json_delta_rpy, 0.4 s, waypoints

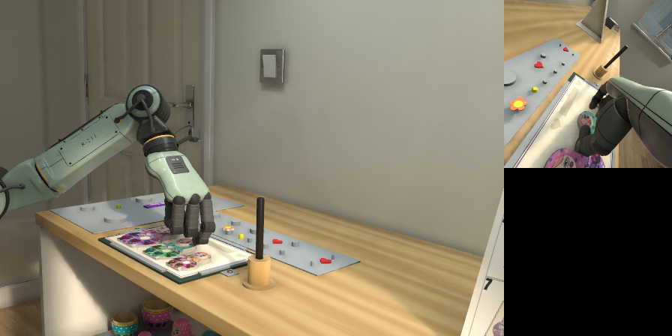R 388 -506 823, 3 6 -100, -39 -92 -7, 25, tips 22 25 128, 22 87 131, 8 52 89, -13 49 79. Camera -414 -1090 1140, 86 48 -18, 49 -87 3

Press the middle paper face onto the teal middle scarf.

{"arm": {"position": {"x": -0.1, "y": -0.1, "z": -7.5}, "rotation": {"roll": 0.5, "pitch": 0.3, "yaw": -1.2}, "thumb": {"thumb_x": 0.1, "thumb_y": -0.4, "thumb_z": 0.5}, "index": {"index_x": 0.0, "index_y": -0.2, "index_z": 0.1}, "middle": {"middle_x": 0.0, "middle_y": 0.2, "middle_z": -0.1}, "ring": {"ring_x": 0.0, "ring_y": 0.0, "ring_z": -0.4}}}
